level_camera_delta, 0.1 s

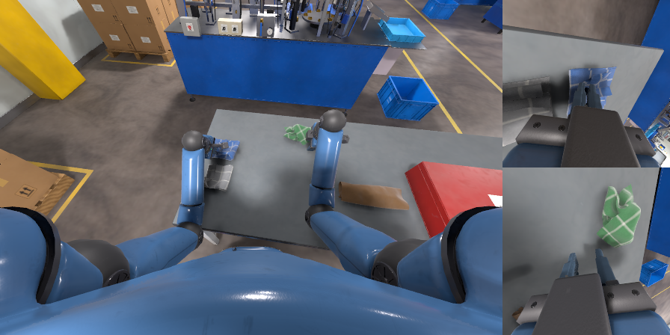R 271 589 491, 4 93 36, 12 -36 92, 35. L -182 637 493, 7 87 49, 18 -50 85, 8. Base. Head 0 58. Camera 1482, 0 85 53, 100 0 0

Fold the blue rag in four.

L498503498503495498497 B500500500
